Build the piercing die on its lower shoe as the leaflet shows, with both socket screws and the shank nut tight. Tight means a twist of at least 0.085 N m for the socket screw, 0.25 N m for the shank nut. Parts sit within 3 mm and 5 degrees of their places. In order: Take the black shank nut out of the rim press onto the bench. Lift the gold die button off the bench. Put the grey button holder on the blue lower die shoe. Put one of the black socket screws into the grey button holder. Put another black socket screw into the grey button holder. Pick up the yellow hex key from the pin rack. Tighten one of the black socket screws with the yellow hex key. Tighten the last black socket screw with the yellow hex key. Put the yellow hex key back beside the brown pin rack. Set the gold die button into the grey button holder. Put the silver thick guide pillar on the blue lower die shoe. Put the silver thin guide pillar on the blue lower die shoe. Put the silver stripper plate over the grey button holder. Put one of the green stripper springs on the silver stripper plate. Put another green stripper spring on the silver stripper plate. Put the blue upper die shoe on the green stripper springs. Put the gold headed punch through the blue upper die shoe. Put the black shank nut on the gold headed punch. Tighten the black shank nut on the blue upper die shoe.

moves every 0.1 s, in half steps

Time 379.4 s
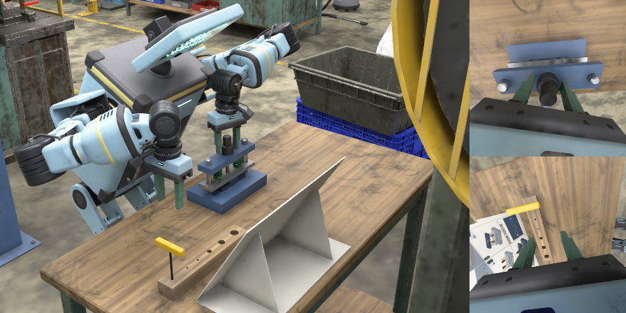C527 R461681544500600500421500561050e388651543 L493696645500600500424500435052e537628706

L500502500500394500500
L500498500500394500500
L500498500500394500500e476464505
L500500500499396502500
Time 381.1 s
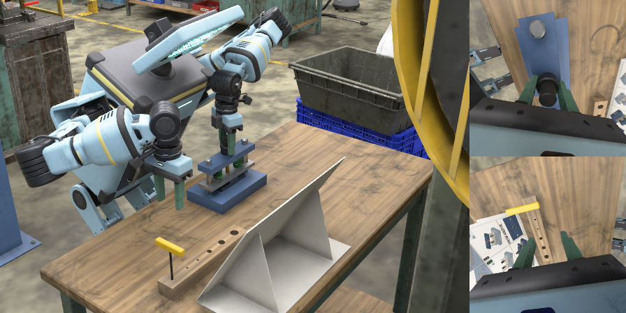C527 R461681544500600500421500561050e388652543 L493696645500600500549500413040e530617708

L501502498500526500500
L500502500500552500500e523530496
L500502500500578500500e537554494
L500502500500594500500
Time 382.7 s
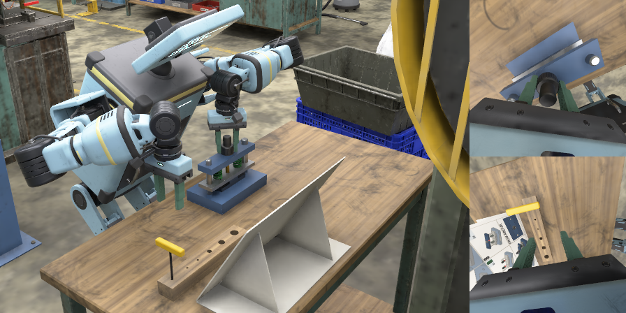C527 R461681544500600500421500561050e388651543 L493696644500600500401500484040e541638705

L502500501500600500500e506522496
L502500501500562500500
L502500501500522500500
hold
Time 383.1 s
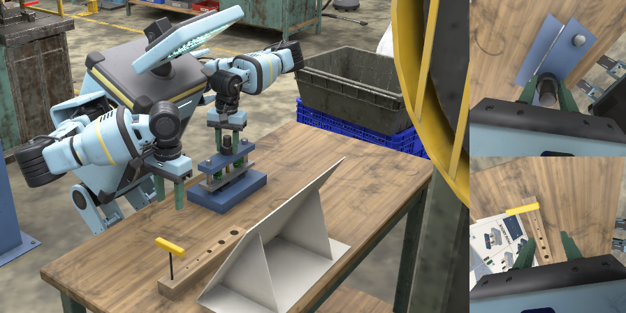C527 R461681544500600500421500561050e388652543 L493696644500600500405500532040e542641704

hold
L502500501498544499500
L502500501499590497500
L503500499501606498500e505522493
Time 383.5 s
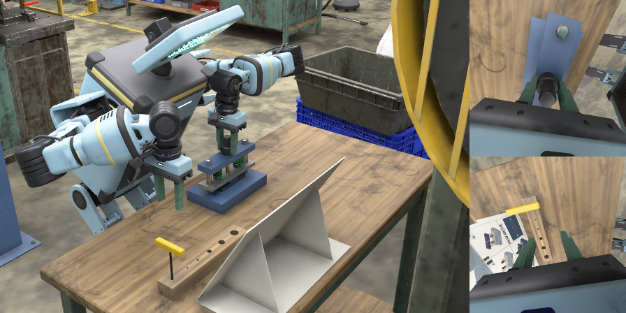C527 R461681544500600500421500561050e388652543 L493696644500600500426500568039e543644704

L503500499501602498500
L501500498500566500500
L501500498498526499500
hold
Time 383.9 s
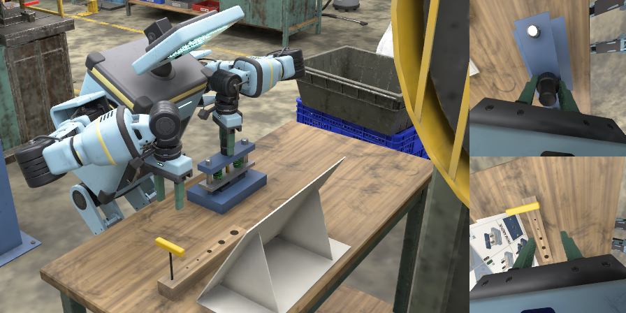C527 R461681544500600500421500561050e388652543 L493696644500600500458500591040e543647703

hold
L503500499500520500500
L503500499500540500500
L501500498498548499500
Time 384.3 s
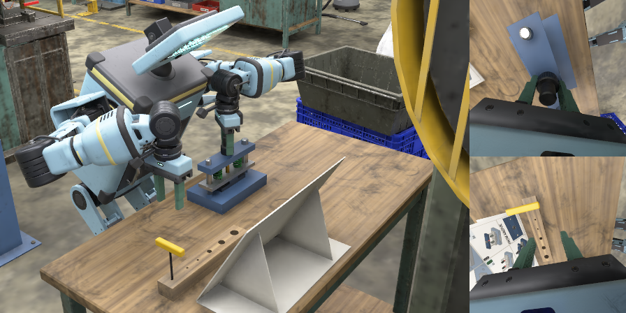C527 R461681544500600500421500561050e388652543 L493696644500600500475500597040e544648703

L501502498500546500500e501504498
L501502498500530500500
hold
hold
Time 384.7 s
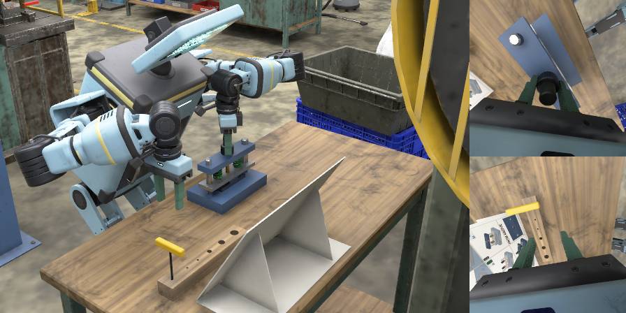C527 R461681544500600500421500561050e388651543 L493696644500600500491500600040e544649702

hold
L501502498500502500514
L501502498500502500511
hold
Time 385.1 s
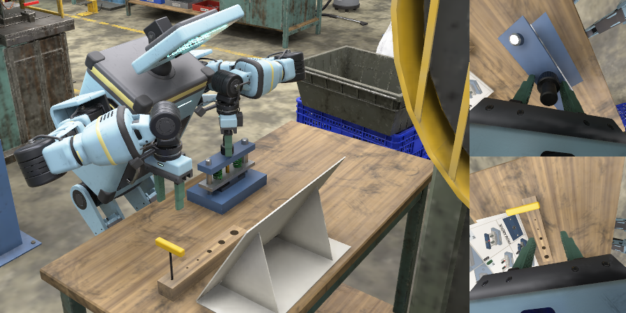C527 R461681544500600500421500561050e388651543 L493696644500600500492500600051e544649702

hold
L497498501498500499514
hold
L500500500
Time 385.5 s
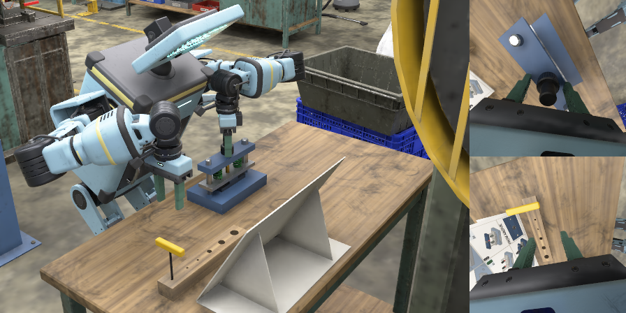C527 R461681544500600500421500561050e388651543 L493696644500600499492501600065e544649702

hold
L500498500
L500486500
L500472500
L500452500500500500505
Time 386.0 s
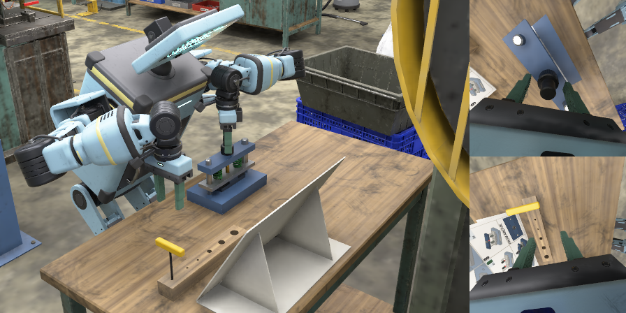C527 R461681544500600500421500561050e388651543 L493691644500600499492501600065e544647703

L503436499502500501504
L506432502
L514438508
L534456516e503480534
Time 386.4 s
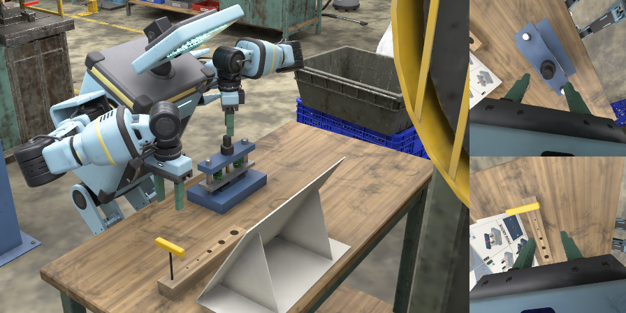C527 R461681544500600500421500561050e388651543 L495678645500600500492500600069e542641704

L554474526e509484553
L563484530
L563488530501500498504e510494560
L563490530501500498500
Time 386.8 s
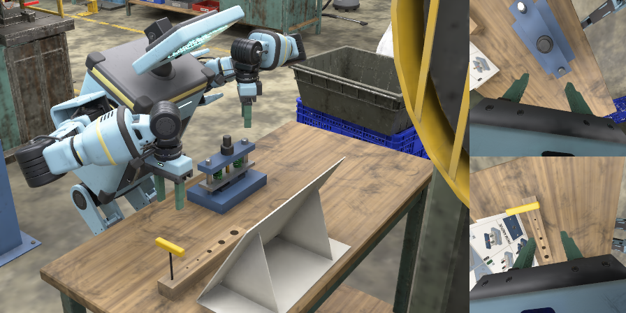C527 R461681544500600500421500561050e388652543 L509674652500600500492500600073e544639716

L563490532500500500497e504492560
L563492532e501488561
L561494529
L561496529
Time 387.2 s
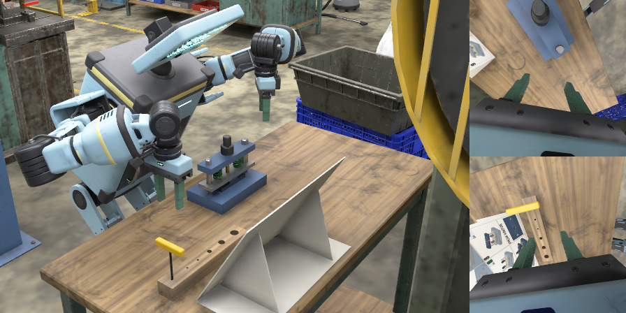C527 R461681544500600500421500561050e388651543 L523672658500600500492500600070e545638729

L561498531
L555498529e499506539
L545500523e495496533
L534500516e494492526
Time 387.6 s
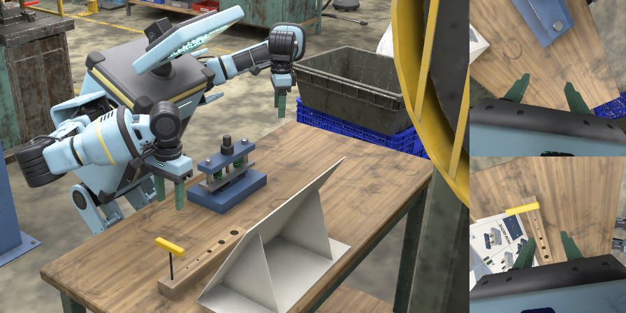C527 R461681544500600500421500561050e388652543 L534672664499600500492500600070e545640737

L521500511
L511500505
hold
hold
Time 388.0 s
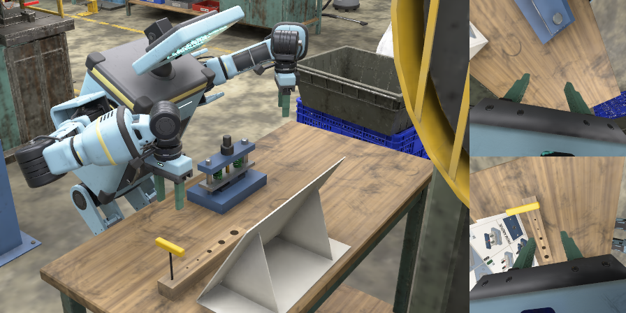C527 R461681544500600500421500561050e388652543 L537672665500600500492500600070e545640739

hold
hold
hold
hold
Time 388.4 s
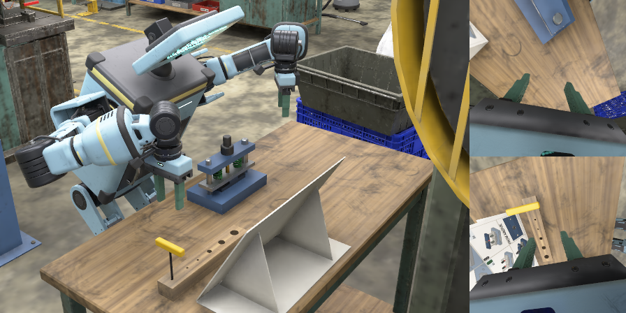C527 R461681544500600500421500561050e388652543 L537672665500600500492500600070e545640739

hold
hold
hold
hold
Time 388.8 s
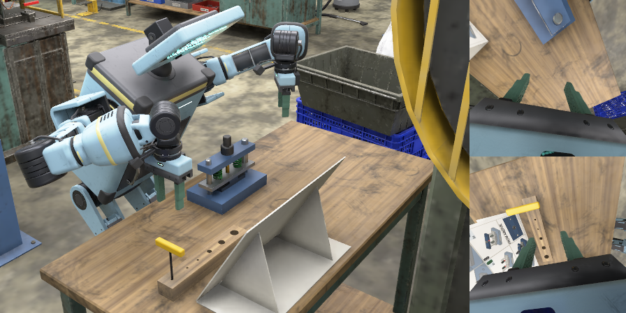C527 R461681544500600500421500561050e388652543 L537672665500600500492500600070e545640739

done
